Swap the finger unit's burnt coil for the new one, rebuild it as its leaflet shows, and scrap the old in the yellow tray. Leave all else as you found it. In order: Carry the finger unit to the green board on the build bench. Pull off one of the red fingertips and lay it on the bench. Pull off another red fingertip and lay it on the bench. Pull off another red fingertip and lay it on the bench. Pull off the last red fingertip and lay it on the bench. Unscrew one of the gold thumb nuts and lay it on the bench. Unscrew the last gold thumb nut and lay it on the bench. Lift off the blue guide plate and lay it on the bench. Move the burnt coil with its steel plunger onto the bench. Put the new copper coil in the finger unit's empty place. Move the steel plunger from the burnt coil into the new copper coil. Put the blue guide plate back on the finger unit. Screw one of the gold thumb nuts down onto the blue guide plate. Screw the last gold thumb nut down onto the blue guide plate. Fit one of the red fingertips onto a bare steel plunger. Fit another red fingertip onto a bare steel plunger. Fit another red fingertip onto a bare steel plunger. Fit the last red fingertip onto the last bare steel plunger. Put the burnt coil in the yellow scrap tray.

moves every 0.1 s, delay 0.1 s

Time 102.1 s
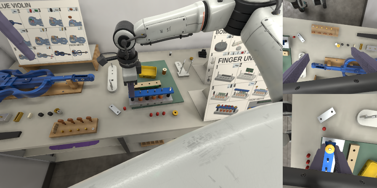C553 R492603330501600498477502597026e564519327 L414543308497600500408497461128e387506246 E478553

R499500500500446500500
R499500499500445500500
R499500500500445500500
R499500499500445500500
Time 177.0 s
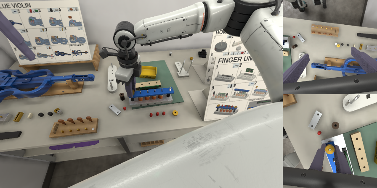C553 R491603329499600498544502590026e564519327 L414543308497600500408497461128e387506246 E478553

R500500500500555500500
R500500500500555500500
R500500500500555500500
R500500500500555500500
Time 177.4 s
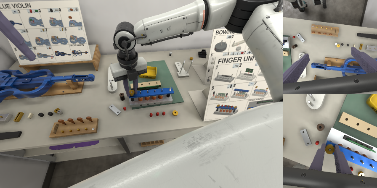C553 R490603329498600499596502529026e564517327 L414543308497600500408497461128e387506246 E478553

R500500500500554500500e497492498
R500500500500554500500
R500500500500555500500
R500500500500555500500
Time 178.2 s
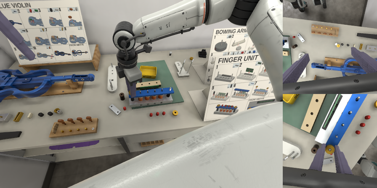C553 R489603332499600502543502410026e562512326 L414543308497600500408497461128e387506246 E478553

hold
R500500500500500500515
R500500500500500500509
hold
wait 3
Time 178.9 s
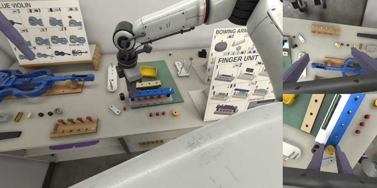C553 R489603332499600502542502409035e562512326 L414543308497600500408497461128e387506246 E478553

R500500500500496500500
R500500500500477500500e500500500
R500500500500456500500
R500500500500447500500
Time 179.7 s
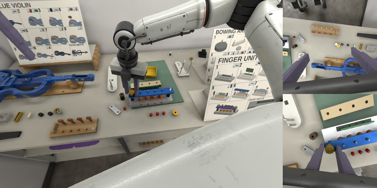C553 R489603330498600500599502483035e563515327 L414543308497600500408497461128e387506246 E478553

R500500500500446500500
R500500500500446500500
R500500500500445500500
R500500500500445500500e501501500
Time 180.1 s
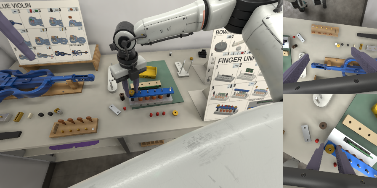C553 R490603329499600498579502561035e564517327 L414543308497600500408497461128e387506246 E478553

R500500500500446500500
R500500500500446500500
R500500500500445500500
R500500500500445500500
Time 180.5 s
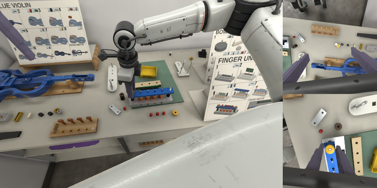C553 R492603329500600498508502600035e564519327 L414543308497600500408497461128e387506246 E478553

R500500500500446500500
R500500500500446500500e501501500
R500500500500445500500
R500500500500445499500
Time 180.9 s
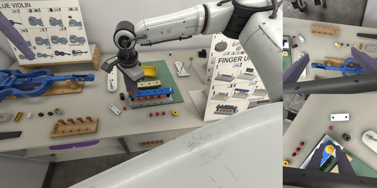C553 R493603331501600499432502573035e565520327 L414543308497600500408497461128e387506246 E478553

R500500500500446499500
R500500500500446500500
R500500500500445500500e502500500
R500500500500445500500
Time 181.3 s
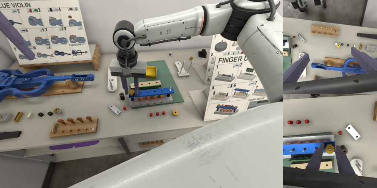C553 R492603332502600501400502499035e565522328 L414543308497600500408497461128e387506246 E478553

R500500500500445500500
R500501500500446500500
R500500500500450500488
R500500500500468500500
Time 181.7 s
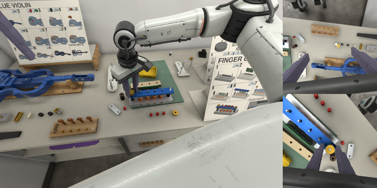C553 R491603333500600502433502425035e565523328 L414543308497600500408497461128e387506246 E478553

hold
R500500500
R500500500500504500500
R500500500500523500495
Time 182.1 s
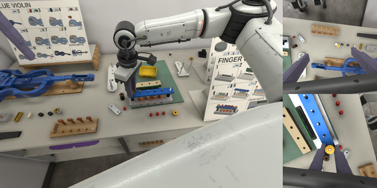C553 R490603333500600502457502410027e565524328 L414543308497600500408497461128e387506246 E478553

R500500500500544499500e497495500
R500500500500553499500
R500500500500554500500
R500500500500555500500
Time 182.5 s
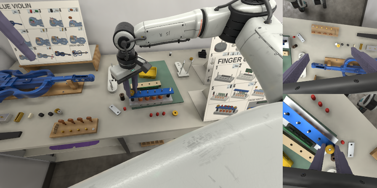C553 R491604333502600501416502446027e565524328 L414543308497600500408497461128e387507246 E478553

R500500500500555500500e501494499
R500500500500554500500
R500500500500554500500
R500500500500555500500
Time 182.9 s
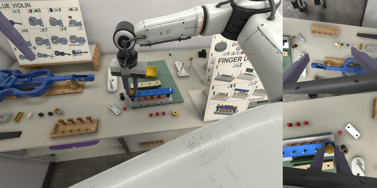C553 R493603332502600500403502525027e565521328 L414543308497600500408497461128e387506246 E478553

R500500500500555500500
R500500500500555500500
R501500500500555500500e499493499
R501500500500554500500
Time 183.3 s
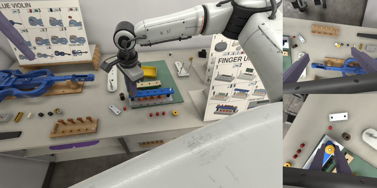C553 R493603330501600498454502589027e565521328 L414543308497600500408497461128e387506246 E478553

R501500500500554500500
R501500500500555500500
R501500500500555499500
R501500500500555499500e497494499
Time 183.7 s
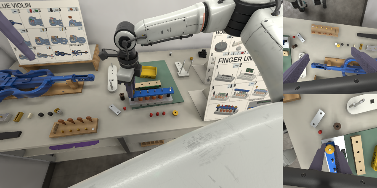C553 R491603329499600498534502594027e565519327 L414543308497600500408497461128e387506246 E478553

R501500500500555500500
R500500500500554500500
R500500500500554500500
R500500500500555500500e498493499
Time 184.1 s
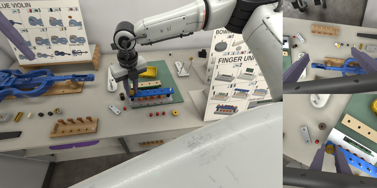C553 R490603329498600499592502539027e564517327 L414543308497600500408497461128e387506246 E478553

R500500500500555500500
R500500500500555500500
R500500500500555500500
R500500500500554500500e497492498
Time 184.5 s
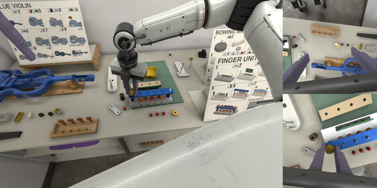C553 R489604331498600500590502457027e563515327 L414543308497600500408497461128e387506246 E478553

R500500500500550500500
R500500500500532500500
hold
hold
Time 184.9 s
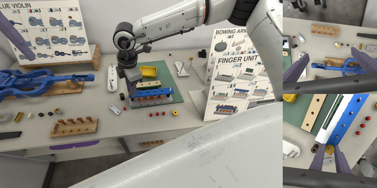C553 R489603332499600502544502410027e562512326 L414543308497600500408497461128e387506246 E478553

R500500500500500500500
R500500500500500500515
R500500500500500500509
hold
hold
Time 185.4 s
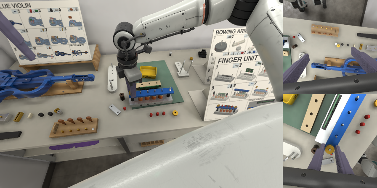C553 R489603332499600502542502409038e562512326 L414543308497600500408497461128e387506246 E478553

R500500500500496500500
R500500500500477500500
R500500500500457500500
R500500500500447500500
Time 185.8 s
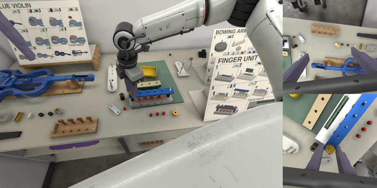C553 R489603331498600501563502422036e562513326 L414543308497600500408497461128e387506246 E478553

R500500500500445500500
R500500500500446500500e501504501
R500500499500446500500
R500500500500445500500
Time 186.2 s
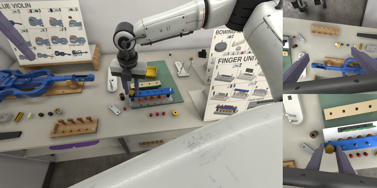C553 R489604330498600500600502493036e563515327 L414543308497600500408497461128e387506246 E478553

R500501500500445500500
R500500501500446500500
R500500500500446500500e501502500
R500500500500446500500
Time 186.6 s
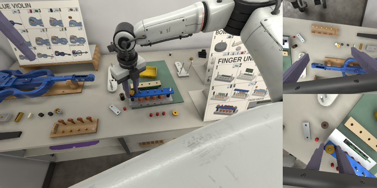C553 R491604329499600498572502569036e564518327 L414543308497600500408497461128e387506246 E478553

R500500499500445500500
R500500500499445500500
R500500501500446500500
R500500500500446500500e500500500
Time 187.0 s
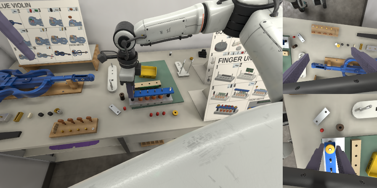C553 R492603330501600498498502600036e564519327 L414543308497600500408497461128e387506246 E478553

R500500499500445500500
R499500500500445500500
R500501500500446500500
R500500500500446500500
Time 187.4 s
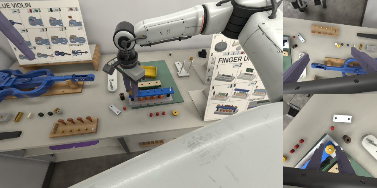C553 R493603331502600499425502566036e565521328 L414543308497600500408497461128e387506246 E478553

R500500500500445500500
R500500500500445500500e500500500
R501500500500446500500
R500499500500446500500
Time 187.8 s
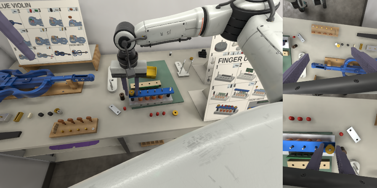C553 R492603332502600501401502489036e565522328 L414543308497600500408497461128e387506246 E478553

R500500500500446499500
R500500501500445499500
R500500500500449500500
R500500500500469500500
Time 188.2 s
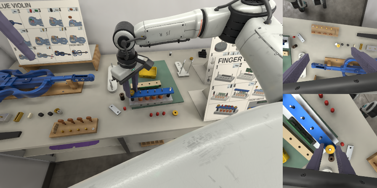C553 R491603333501600502441502420036e565524328 L414543308497600500408497461128e387506246 E478553

R500500500500489500500
hold
R500500500500500500488
hold
hold
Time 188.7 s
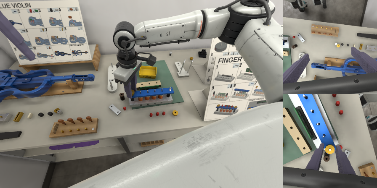C553 R490603333501600502457502410036e565525328 L414543308497600500408497461128e387506246 E478553

hold
hold
hold
R500500500501504500495
R500500500501523500500e499496500
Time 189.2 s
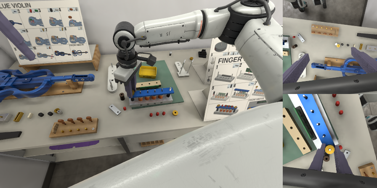C553 R490603333501600502457502410027e565525328 L414543308497600500408497461128e387506246 E478553

R500500500500539500500
R500500500500529500500
R500500500500511500500
hold
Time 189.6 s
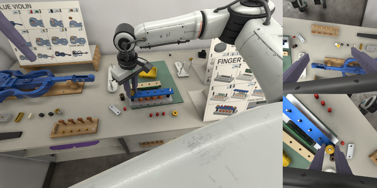C553 R491604333501600502425502434027e565525328 L414544308497600500408497461128e386507246 E478553

hold
R500500500500522500500
R500500500500545500500e501495499
R500500500500553500500
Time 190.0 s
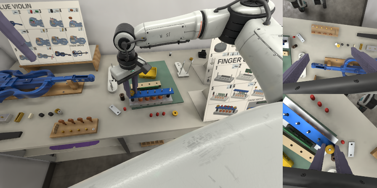C553 R491604333501600502416502446027e565525328 L414544308497600500408497461128e386507246 E478553

R500500500500553500500
R500500500500553500500
R500500500500554500500
R500500500500554500500e501494499
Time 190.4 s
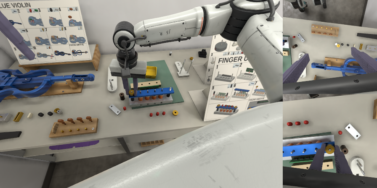C553 R492603332502600500403502523027e565522328 L414543308497600500408497461128e387506246 E478553

R500500500500553500500
R501500500500553500500
R501500500500554500500
R501500500500554500500
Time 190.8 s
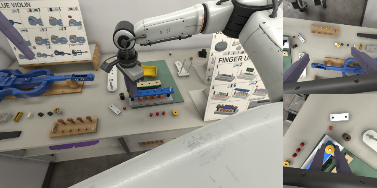C553 R493603330502600498450502587027e564520327 L414542308497600500408497461128e387506246 E478553

R500500500500554500500
R501500500500554500500e499493499
R501500500500553500500
R501500500500553500500
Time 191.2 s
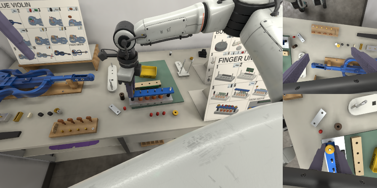C553 R491603329500600498529502596027e564518327 L414543308497600500408497461128e387506246 E478553

R501500500500552500500
R500500500500543500500
R500500500500534500500
R500500500500529500500
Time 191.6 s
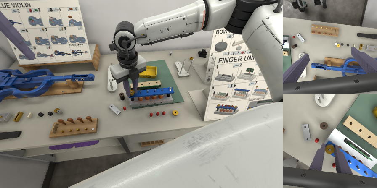C553 R490603329498600499586502551027e564517327 L414543308497600500408497461128e387506246 E478553

R500500500500528500500
R500500500500528500500e498494499
R500500500500528500500
R500500500500528500500
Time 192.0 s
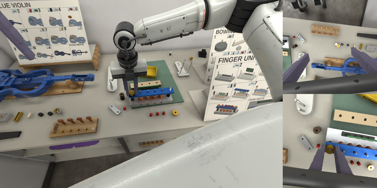C553 R489603330498600500600502509027e564516327 L414543308497600500408497461128e387506246 E478553

R500500500500528500500
R500500500500529500500
R500500500500528500500
R500500500500521500500
